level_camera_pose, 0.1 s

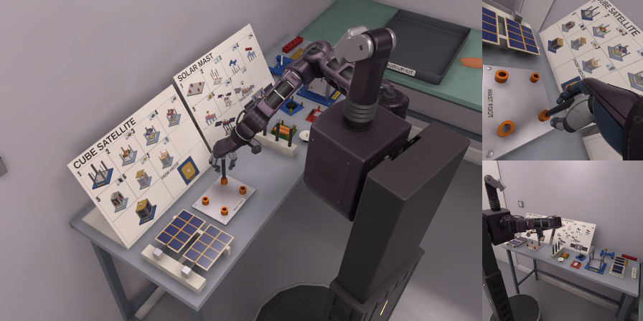R -54 1022 971, 0 100 0, -99 0 -12, 25, tips 12 21 105, 20 58 105, 5 58 105, -8 34 55, -18 33 50. Base. Camera 1099, 0 71 70, 100 0 0
R487755493500600500401500488025t500500500i500500500m500500500r500500500l500500500 B500500500

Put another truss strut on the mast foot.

R487751493500600500401500488025
